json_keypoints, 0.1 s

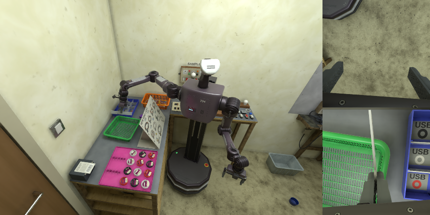R 206 -701 927, 19 -15 -97, -88 -45 -11, 2. L 323 368 780, 0 0 -100, 0 100 0, 110. Base. Camera 1045 167 1818, -72 -37 -59, -46 89 0
{"right": {"points": [183.1, -682.8, 1043.4, 216.2, -695.7, 928.3, 196.6, -705.8, 925.9]}, "left": {"points": [323.2, 368.3, 899.9, 323.0, 433.2, 779.9, 323.0, 303.2, 779.9]}, "base": [0.0, 0.0, 0.000]}

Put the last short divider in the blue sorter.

{"right": {"points": [140.4, -716.0, 1039.3, 166.4, -731.7, 922.8, 147.8, -739.5, 921.5]}, "left": {"points": [323.5, 368.5, 900.1, 323.4, 433.4, 780.1, 323.4, 303.4, 780.2]}}
